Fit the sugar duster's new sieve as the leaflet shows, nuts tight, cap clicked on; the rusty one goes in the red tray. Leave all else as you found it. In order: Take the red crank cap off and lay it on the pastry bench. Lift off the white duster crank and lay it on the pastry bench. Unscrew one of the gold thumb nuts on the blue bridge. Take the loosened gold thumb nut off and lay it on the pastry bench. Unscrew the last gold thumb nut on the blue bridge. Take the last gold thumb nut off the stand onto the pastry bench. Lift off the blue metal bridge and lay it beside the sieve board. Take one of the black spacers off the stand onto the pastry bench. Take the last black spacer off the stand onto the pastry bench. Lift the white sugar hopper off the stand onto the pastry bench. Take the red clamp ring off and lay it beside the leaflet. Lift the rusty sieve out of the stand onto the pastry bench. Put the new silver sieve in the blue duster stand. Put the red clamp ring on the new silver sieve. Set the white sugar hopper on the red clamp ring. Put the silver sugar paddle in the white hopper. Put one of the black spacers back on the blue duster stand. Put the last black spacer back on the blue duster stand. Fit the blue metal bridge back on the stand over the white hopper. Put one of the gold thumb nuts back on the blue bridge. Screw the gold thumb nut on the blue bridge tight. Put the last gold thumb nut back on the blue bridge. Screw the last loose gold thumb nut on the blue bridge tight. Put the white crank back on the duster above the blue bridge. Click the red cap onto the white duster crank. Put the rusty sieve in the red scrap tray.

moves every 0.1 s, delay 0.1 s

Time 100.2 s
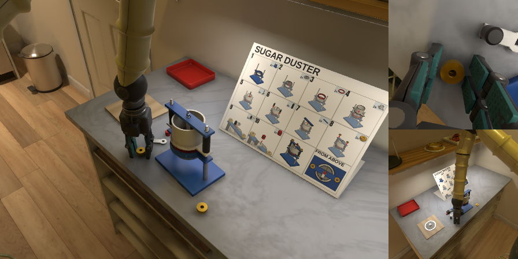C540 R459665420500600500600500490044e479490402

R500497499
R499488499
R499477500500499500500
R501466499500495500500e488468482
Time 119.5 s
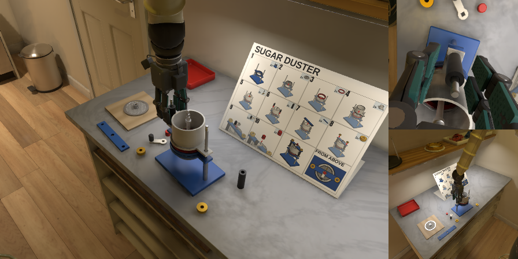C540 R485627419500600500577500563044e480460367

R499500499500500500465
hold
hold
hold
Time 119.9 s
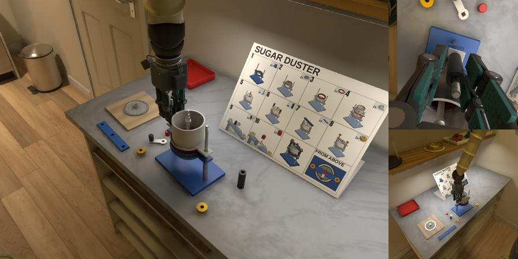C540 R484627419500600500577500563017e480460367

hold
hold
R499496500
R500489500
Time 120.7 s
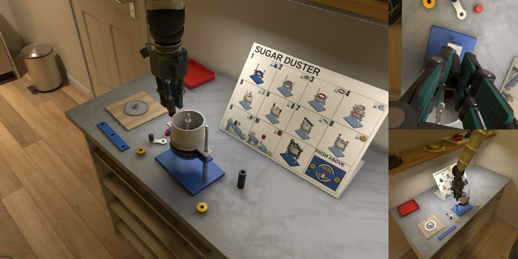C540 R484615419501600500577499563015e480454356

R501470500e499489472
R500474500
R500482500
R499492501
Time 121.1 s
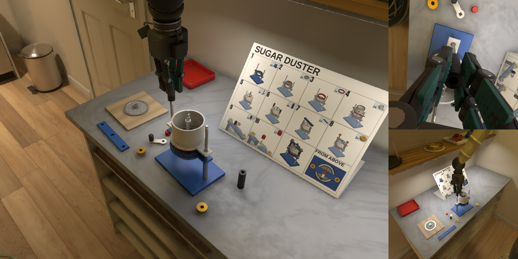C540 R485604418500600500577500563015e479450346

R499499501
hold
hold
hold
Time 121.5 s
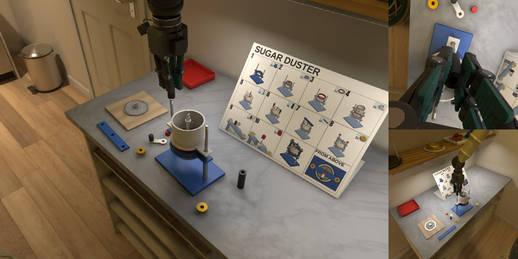C540 R485604419500600500577500563015e479450346

R495494504
R491493509
R484507516
R477525522
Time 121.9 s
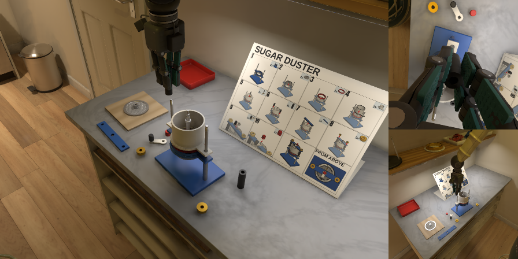C540 R481604422500600500577500563015e477450350

R475537525
R476542524
R478544522
R479545521
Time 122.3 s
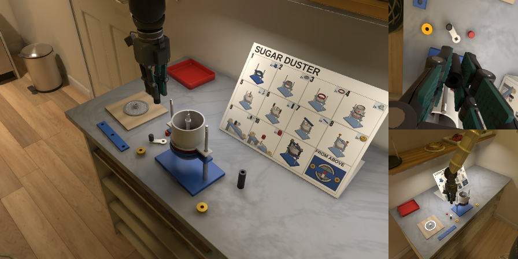C540 R471621433501600499577500563015e472458375

R480546522
R481548522
R483549519
R486547515
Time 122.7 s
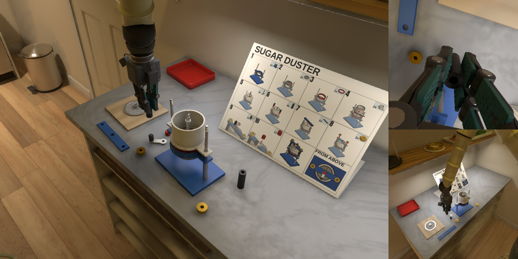C540 R463642442500600499577500563015e466473398

R490540510
R495531506
R498521502
R500512500
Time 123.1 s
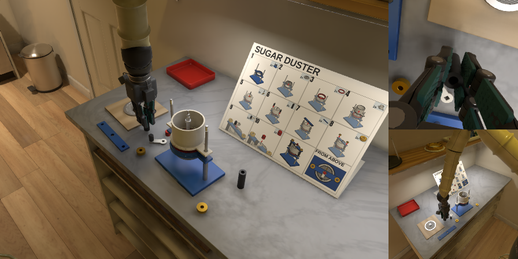C540 R460657445500600500577500563015e462484409

R500505499
hold
hold
R500501499500500500540
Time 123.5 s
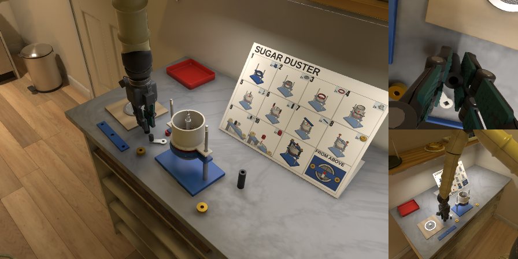C540 R460658445501600500577500563015e462485410

R500501499500500500540
R500501500500500500540
R500500501500500500540
R500499500500500500540
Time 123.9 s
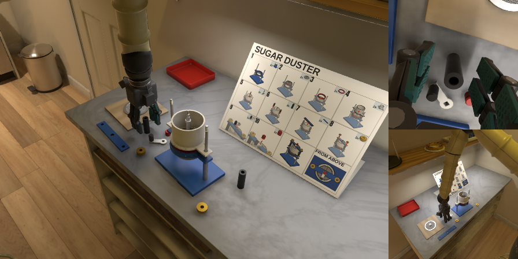C540 R460658445500600500577500563069e462485410

R500499499500500500534
hold
hold
R499494500
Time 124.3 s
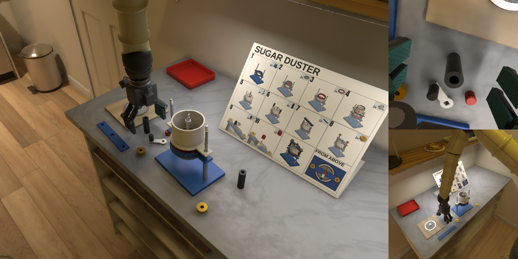C540 R460658445500600500577500563103e462485410

R499484500
R500475499
R502471497
R508470490
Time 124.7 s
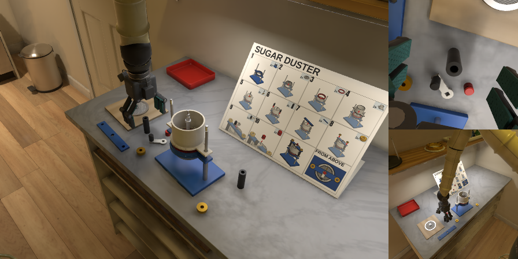C540 R460650445501600500577499563103e462480406

R517468481
R523468474
R527471469
R528474468e527481454
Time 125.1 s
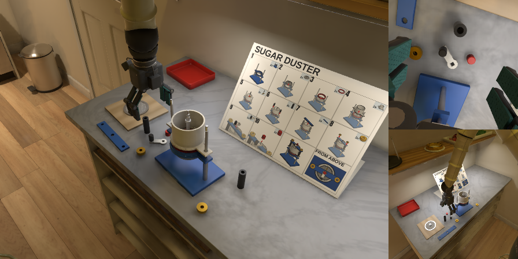C540 R470635434500600501577499564103e470466387

R529475468499499500500e527483452
R532477467e523484452
R532478466e520486453
R532480467e519488453
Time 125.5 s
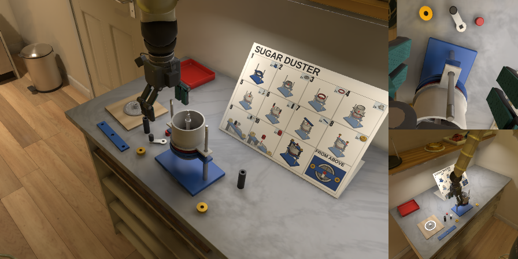C540 R481626421500600500577500564103e478461371

R531482467e517491454
R527487471e513494461
R520494478e508497475
R512499487e504499489
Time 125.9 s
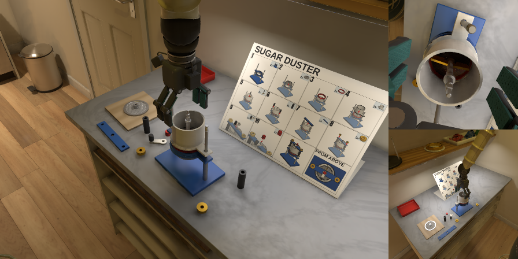C540 R494619406500600501577500564103e487457348

Re500499498
hold
hold
R500499500500500500500
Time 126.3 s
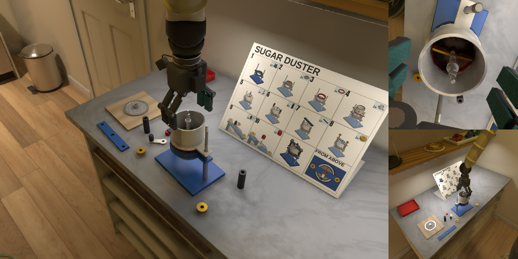C540 R496620405500600500577500564103e487457347

hold
hold
R499500500
R499501500
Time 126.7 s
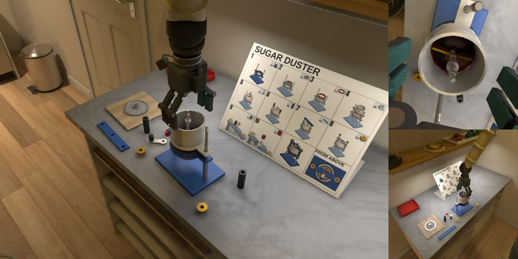C540 R496620405500600500577500564103e487457347

R499509499
R500517499
R500518500
R500513500
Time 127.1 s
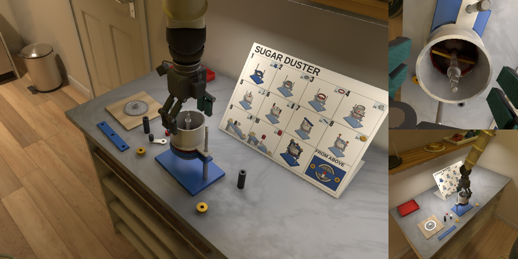C540 R496625405500600500577500564103e488460352

R499507499
hold
hold
hold
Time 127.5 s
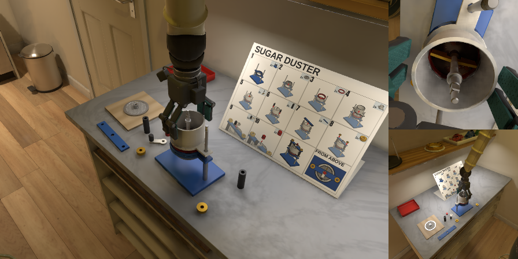C540 R496627405500600500577500564103e488460354

R500500500500500500475
hold
hold
hold
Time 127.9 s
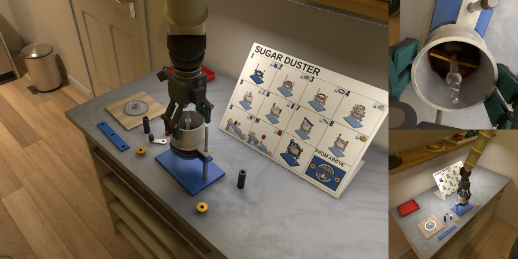C540 R496627405500600500577500564086e488460354

R499499500
R499494500
R499487500
R500479499
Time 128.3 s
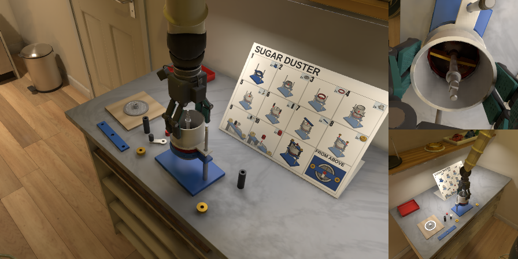C540 R496625405500600500577500564086e488459352

R500474499
R499471500
R498471499
R498471499
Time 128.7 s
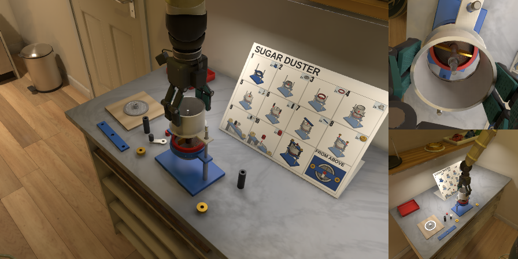C540 R496613405500600500577500564086e486453341

R498472499
R499474500
R499479501
R500488501
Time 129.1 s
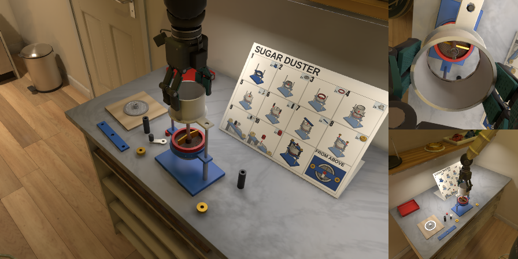C540 R496602404500600500577500564086e483450332

hold
hold
hold
R501489498
